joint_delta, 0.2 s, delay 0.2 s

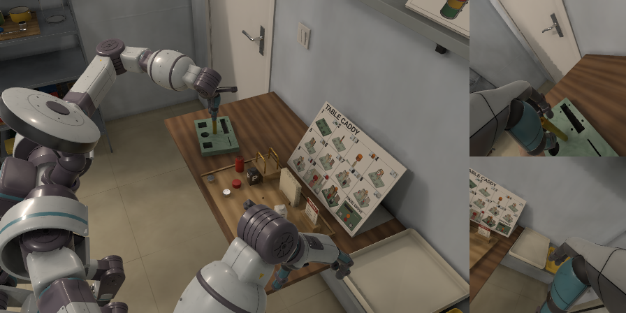R joints 115 75 -39 105 80 -96 24, 675 -497 338, 0 0 -100, 100 0 0, 119, tips 21 -13 152, 30 130 154, 6 130 155. L joints 145 65 -102 115 68 -113 122, 684 429 136, 0 0 -100, -18 -98 0, 29, tips 21 -33 153, 34 -83 155, 9 -83 154. Torso joints 275. Camera 386 -908 1122, 21 71 -67, 96 -28 0

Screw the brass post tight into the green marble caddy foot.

Rt500500500 L501501499502495503488489t500496500i500508500m500506500
